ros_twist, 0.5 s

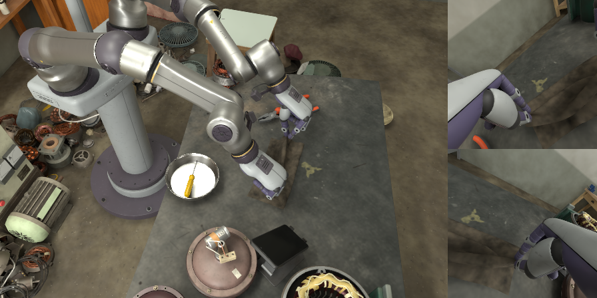R 767 -259 58, -3 7 -100, 100 -9 -3, 0, tips 17 43 137, 23 57 138, 5 33 83, -11 28 74. L 759 -52 59, 1 -7 -100, -100 -2 -1, 0, tips 16 -39 138, 22 -53 137, 6 -33 81, -11 -28 70. Camera 876 -725 833, -28 54 -79, 90 44 -1

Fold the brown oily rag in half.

right_twist: {linear: {x: -0.034, y: -0.004, z: -0.032}, angular: {x: 0.02, y: 0.17, z: -0.02}}
right_gripper: {position: 0.000}
right_thumb: {thumb_x: 0.000, thumb_y: -0.002, thumb_z: 0.001}
right_index: {index_x: 0.000, index_y: 0.002, index_z: 0.000}
right_middle: {middle_x: 0.000, middle_y: 0.000, middle_z: 0.002}
right_ring: {ring_x: 0.000, ring_y: 0.000, ring_z: 0.000}
left_twist: {linear: {x: -0.028, y: -0.004, z: -0.032}, angular: {x: -0.01, y: 0.13, z: -0.03}}
left_gripper: {position: 0.000}
left_thumb: {thumb_x: 0.000, thumb_y: 0.000, thumb_z: 0.000}
left_index: {index_x: 0.000, index_y: 0.000, index_z: 0.000}
left_middle: {middle_x: 0.000, middle_y: 0.000, middle_z: 0.000}
left_ring: {ring_x: 0.000, ring_y: 0.000, ring_z: 0.000}
